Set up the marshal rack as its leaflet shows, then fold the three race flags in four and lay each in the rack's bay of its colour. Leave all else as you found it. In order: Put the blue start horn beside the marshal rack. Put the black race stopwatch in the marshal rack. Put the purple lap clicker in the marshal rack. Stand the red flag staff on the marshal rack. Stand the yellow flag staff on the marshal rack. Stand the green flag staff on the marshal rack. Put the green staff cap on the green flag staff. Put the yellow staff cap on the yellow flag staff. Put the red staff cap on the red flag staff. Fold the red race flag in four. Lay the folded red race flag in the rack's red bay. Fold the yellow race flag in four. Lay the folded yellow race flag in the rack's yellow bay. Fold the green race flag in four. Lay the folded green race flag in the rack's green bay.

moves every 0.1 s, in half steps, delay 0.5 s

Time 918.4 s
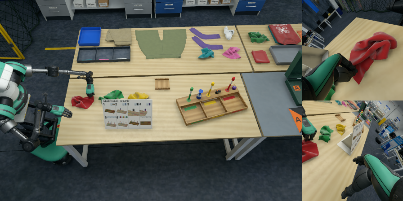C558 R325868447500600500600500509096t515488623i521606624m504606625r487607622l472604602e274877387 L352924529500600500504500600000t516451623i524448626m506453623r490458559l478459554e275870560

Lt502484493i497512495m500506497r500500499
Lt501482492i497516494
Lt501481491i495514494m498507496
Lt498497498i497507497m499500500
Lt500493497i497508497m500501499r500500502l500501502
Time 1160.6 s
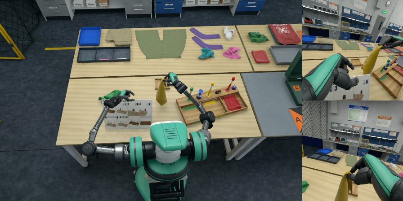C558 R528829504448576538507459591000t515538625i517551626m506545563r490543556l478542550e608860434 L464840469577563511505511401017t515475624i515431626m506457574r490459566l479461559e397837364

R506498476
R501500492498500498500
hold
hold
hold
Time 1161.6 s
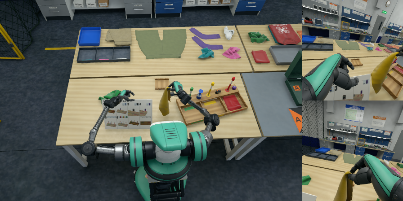C558 R534828484450577541511459591000t515538625i517551626m506545563r490543556l478542550e616862430 L464840469577563511505511401017t515475624i515431626m506457574r490459566l479461559e397837364

hold
hold
hold
hold
hold
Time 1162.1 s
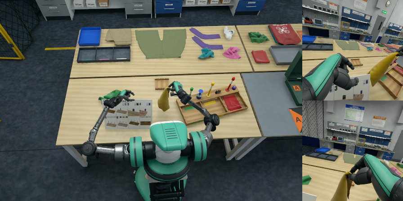C558 R534828484450577540511459591000t515538625i517551626m506545563r490543556l478542550e616862430 L464840469577563511505511401017t515475624i515431626m506457574r490459566l479461559e397837364

hold
hold
hold
hold
hold
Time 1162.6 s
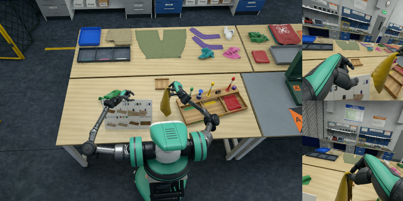C558 R534828484450577540511459591000t515538625i517551626m506545563r490543556l478542550e616862430 L464840469577563511505511401017t515475624i515431626m506457574r490459566l479461559e397837364

hold
hold
hold
hold
hold
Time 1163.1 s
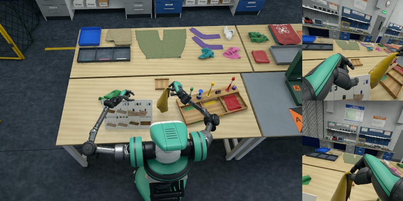C558 R534828484450577540511459591000t515538625i517551626m506545563r490543556l478542550e616862430 L464840469577563511505511401017t515475624i515431626m506457574r490459566l479461559e397837364

hold
hold
hold
hold
hold
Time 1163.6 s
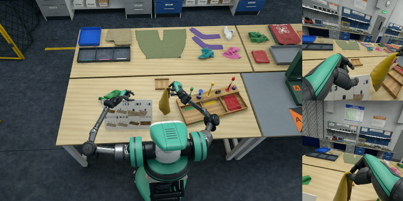C558 R534828484450577540511459591000t515538625i517551626m506545563r490543556l478542550e616862430 L464840469577563511505511401017t515475624i515431626m506457574r490459566l479461559e397837364

hold
hold
hold
hold
hold
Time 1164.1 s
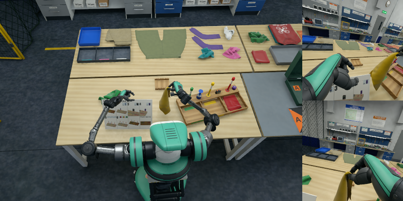C558 R534828484450577540511459591000t515538625i517551626m506545563r490543556l478542550e616862430 L464840469577563511505511401017t515475624i515431626m506457574r490459566l479461559e397837364

hold
hold
hold
hold
hold
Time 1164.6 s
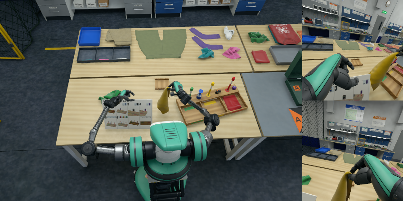C558 R534828484450577540511459591000t515538625i517551626m506545563r490543556l478542550e616862430 L464840469577563511505511401017t515475624i515431626m506457574r490459566l479461559e397837364

hold
hold
hold
hold
hold
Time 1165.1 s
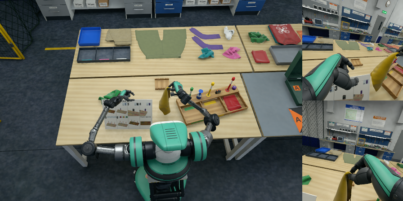C558 R534828484450577540511459591000t515538625i517551626m506545563r490543556l478542550e616862430 L464840469577563511505511401017t515475624i515431626m506457574r490459566l479461559e397837364

hold
hold
hold
hold
hold
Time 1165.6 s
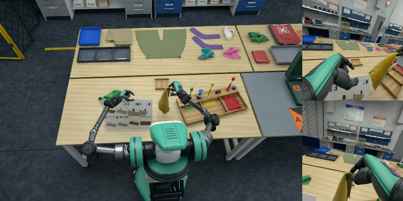C558 R534828484450577540511459591000t515538625i517551626m506545563r490543556l478542550e616862430 L464840469577563511505511401017t515475624i515431626m506457574r490459566l479461559e397837364

Ri508462476
hold
hold
hold
hold
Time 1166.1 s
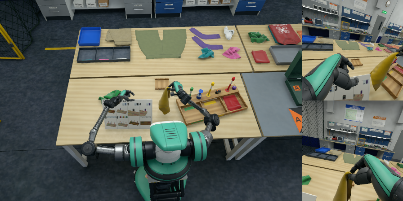C558 R534828484450577540511459591000t515538625i517551626m506545563r490543556l478542550e616862430 L464840469577563511505511401017t515475624i515431626m506457574r490459566l479461559e397837364

hold
hold
hold
hold
hold
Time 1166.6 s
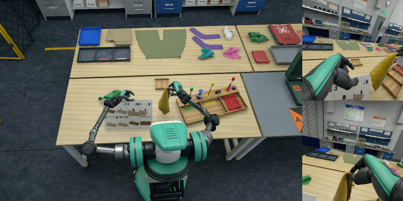C558 R534828484450577540511459591000t515538625i517551626m506545563r490543556l478542550e616862430 L464840469577563511505511401017t515475624i515431626m506457574r490459566l479461559e397837364

hold
hold
hold
hold
hold
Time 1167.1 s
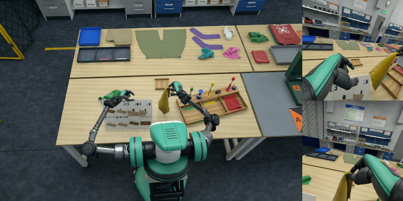C558 R534828484450577540511459591000t515538625i517551626m506545563r490543556l478542550e616862430 L464840469577563511505511401017t515475624i515431626m506457574r490459566l479461559e397837364

hold
hold
hold
hold
hold
hold
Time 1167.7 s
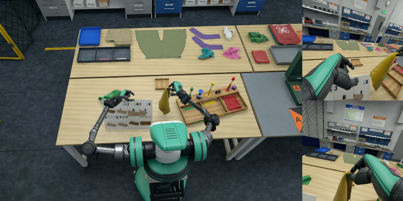C558 R534828484450577540511459591000t515538625i517551626m506545563r490543556l478542550e616862430 L464840469577563511505511401017t515475624i515431626m506457574r490459566l479461559e397837364

hold
hold
hold
hold
hold
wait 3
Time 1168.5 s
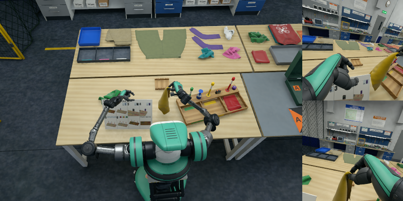C558 R534828484450577540511459591000t515538625i517551626m506545563r490543556l478542550e616862430 L464840469577563511505511401017t515475624i515431626m506457574r490459566l479461559e397837364

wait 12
B499500500
B492500499
B479501498
B464501496
B452501495
B443502494
B437502493
B435502492
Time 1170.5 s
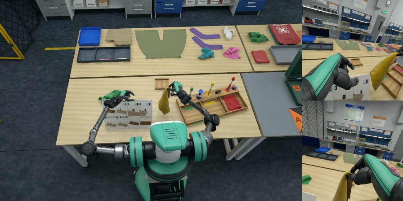C558 R535829483450577540511460591000t515538625i517551626m506545563r490543556l478542550e616862429 L464841469577563510505510401017t515475624i515431626m506457574r490459566l479461559e397837363

R500500502 B436502493
B441502494
B449501495
B461501496
B475501497
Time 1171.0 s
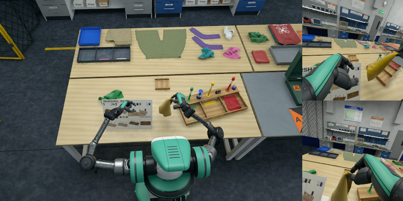C558 R539828455451577542513459590000t515538625i517551626m506545563r490543556l478542550e619862403 L468840442577563509503511401017t515475624i515431626m506457574r490459566l479461559e399837341

B489501498
B497502499
B500505499
B500509499
B499512498
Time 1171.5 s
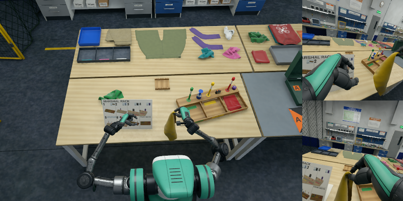C558 R543827428452576543515459590000t515538625i517551626m506545563r490543556l478542550e621862373 L471840416577563508501511401017t515475624i515431626m506457574r490459566l479461559e400837316

B498516498
B498520497
B499524496
B498527495
R498500500 B498530495
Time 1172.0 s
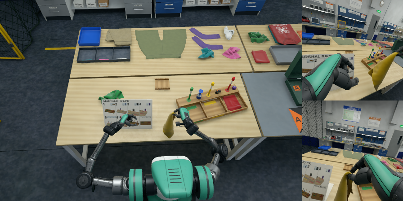C558 R541828428452577543515460590000t515538625i517551626m506545563r490543556l478542550e620862370 L470840417577564507501511401017t515475624i515431626m506457574r490459566l479461559e399837314

B497533495
B497536494
B496540493
B496543493
B496545493
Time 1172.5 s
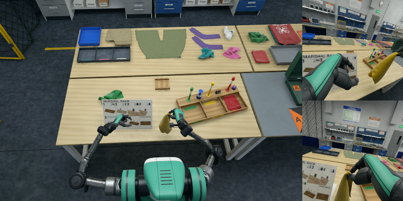C558 R531828426453577543516459590000t515538625i517551626m506545563r490543556l478542550e610862367 L460840416577563506499511401017t515475624i515431626m506457574r490459566l479461559e388837314

B496547492
B496550491
B496553491
B496555491
B495556491
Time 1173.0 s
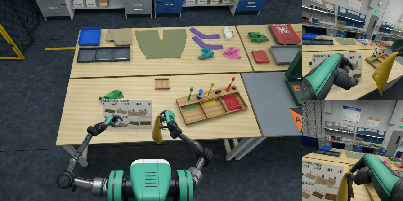C558 R514828423453577544518459590000t515538625i517551626m506545563r490543556l478542550e593862363 L443840414577563505497511401017t515475624i515431626m506457574r490459566l479461559e370837315

B495558490
B495560490
B495561490
B494562490
B495563489
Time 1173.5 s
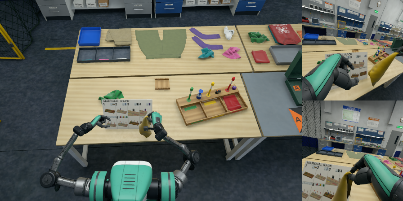C558 R492828420455577546521459589000t515538625i517551626m506545563r490543556l478542550e569862358 L420840414577563502494511401017t515475624i515431626m506457574r490459566l479461559e345837316

B495563489
B495563490
B494564490
B495565489
B495564489
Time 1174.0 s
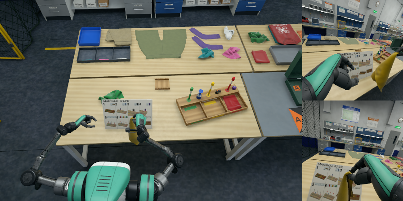C558 R466828417457577547524459588000t515538625i517551626m506545563r490543556l478542550e541862352 L394840413577563500491511401017t515475624i515431626m506457574r490459566l479461559e315837319

B495564489
B494563490
B495562490
B495560490
B495560490
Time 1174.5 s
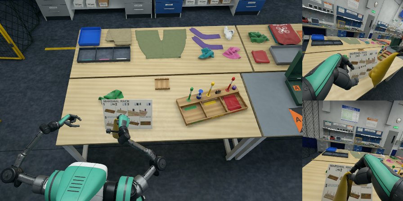C558 R438828416458577549528459587000t515538625i517551626m506545563r490543556l478542550e511862348 L366840414577563497487511401017t515475624i515431626m506457574r490459566l479461559e284837323

B495558490
B495557490
B495555491
B495553491
B496550492
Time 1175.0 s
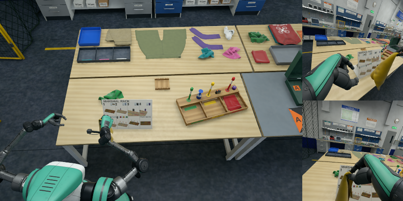C558 R411828415460577550531459586000t515538625i517551626m506545563r490543556l478542550e481862344 L339840416577563494483511402017t515475624i515431626m506457574r490459566l479461559e254837328

B496548492
B497545493
B497543493
B497540493
B496537493
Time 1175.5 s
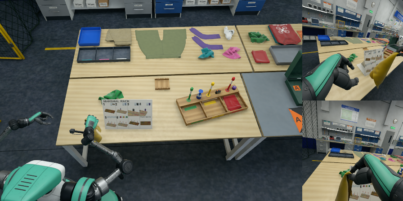C558 R387828415462577552534459585000t514538625i517551626m506545563r490543556l478542550e454862342 L315840419577563491480511403017t515475624i515431626m506457574r490459566l479461559e226837333

B497533494
B497531495
B498527496
B498524496
B498520497
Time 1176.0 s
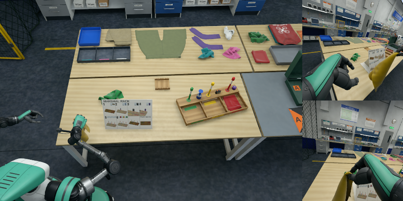C558 R368828416463577553536459584000t514538625i517551626m506545563r490543556l478542550e433862341 L296840422577563489477511403017t515475624i515431626m506457574r490459566l479461559e205837338

B498517497
B499513498
B499509498
B499505499
B500503499
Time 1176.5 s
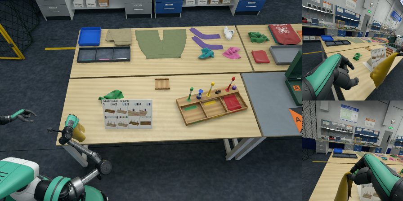C558 R356828417464577553537459583000t514538625i517551626m506545563r490543556l478542550e419862341 L284840424577563488476511404017t515475624i515431626m506457574r490459566l479461559e191837342

B501504497
B502508493
B503514488
B505519483
B507525478
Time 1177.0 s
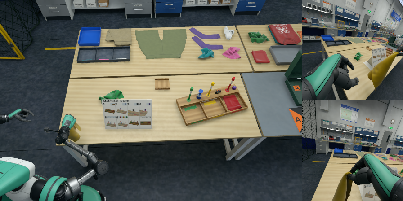C558 R351828417465577553538459583000t514538625i517551626m506545563r490543556l478542550e413862341 L280840424576563488475511404017t515475624i515431626m506457574r490459566l479461559e185837344

B509530474
B510535469
B511539465
B512545461
B514549457
